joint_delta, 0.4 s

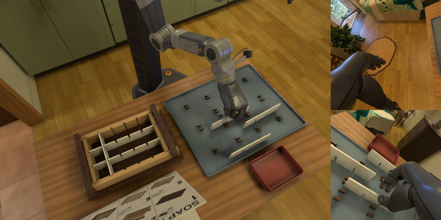R joints -5 23 19 88 -18 -69 15, 565 -322 80, 7 -4 -100, 86 -50 8, 11, tips 15 34 125, 23 60 125, 6 60 125, -10 40 66, -21 39 60. L joints -12 41 -4 110 -8 -115 10, 493 114 266, 0 0 -100, -100 0 0, 96, tips 15 12 123, 21 -106 124, 4 -106 125, -13 -107 122, -28 -104 102. Torso joints 671. Base. Camera 603 -761 759, -32 40 -86, 83 55 -5

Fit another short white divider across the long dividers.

R498482501488501528511499t500500500i500499500m500500500r500500500l501500500 B500500500
